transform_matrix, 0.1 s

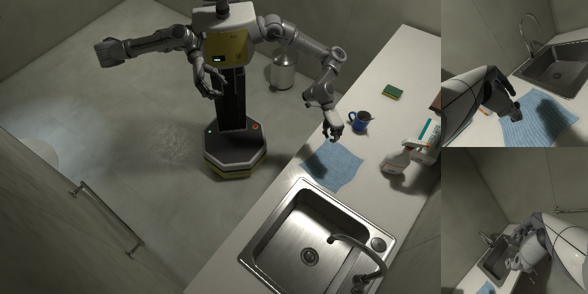R 533 -42 542, 40 77 -50, 88 -47 0, 48, tips 13 19 134, 25 83 135, 6 83 135, -11 84 131. L 608 444 182, 29 -2 -96, -89 -36 -26, 6, tips 17 -35 123, 18 -67 124, 7 -47 80, -11 -43 71. Camera 1324 -28 1404, -52 -4 -86, 7 99 -9
right matrix: 0.237 0.883 0.405 0.533 0.441 -0.469 0.765 -0.042 0.866 -0.003 -0.500 0.542; gripper: 0.048; thumb: 0.013 0.019 0.134; index: 0.025 0.083 0.135; middle: 0.006 0.083 0.135; ring: -0.011 0.084 0.131
left matrix: 0.341 -0.895 0.288 0.608 -0.932 -0.362 -0.020 0.444 0.122 -0.262 -0.957 0.182; gripper: 0.006; thumb: 0.017 -0.035 0.123; index: 0.018 -0.067 0.124; middle: 0.007 -0.047 0.080; ring: -0.011 -0.043 0.071

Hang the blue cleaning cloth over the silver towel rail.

right matrix: 0.237 0.884 0.404 0.533 0.440 -0.468 0.766 -0.042 0.866 -0.004 -0.500 0.542; thumb: 0.013 0.018 0.134
left matrix: 0.220 -0.955 0.197 0.621 -0.973 -0.230 -0.028 0.426 0.073 -0.186 -0.980 0.180; index: 0.018 -0.066 0.123
